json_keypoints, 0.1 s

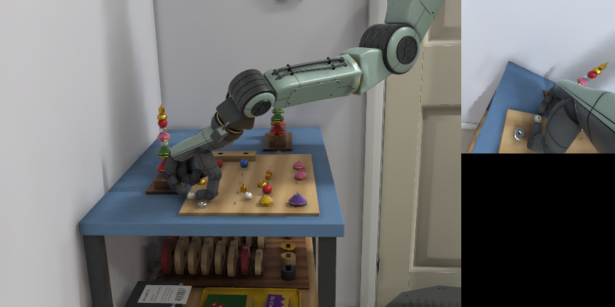R 635 392 770, 6 -2 -100, 96 -26 6, 12, tips 22 34 128, 23 78 130, 8 53 89, -13 49 80. Base. Camera 276 1308 1155, 27 -92 -29, -96 -27 -4
{"arm": {"points": [627.8, 394.3, 889.8, 620.1, 396.6, 769.0, 650.7, 388.4, 771.1], "thumb": [22.3, 34.4, 128.5], "index": [23.4, 78.0, 130.2], "middle": [8.3, 52.6, 89.0], "ring": [-13.4, 48.5, 80.3]}, "base": [0.0, 0.0, 0.000]}

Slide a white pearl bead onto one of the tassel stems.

{"arm": {"points": [627.8, 394.5, 890.1, 623.6, 396.0, 769.6, 647.2, 389.5, 771.2], "thumb": [22.3, 39.4, 128.4], "index": [23.4, 73.1, 130.2], "middle": [8.3, 52.5, 88.6], "ring": [-13.4, 48.5, 79.7]}, "base": [0.1, 0.0, 0.000]}
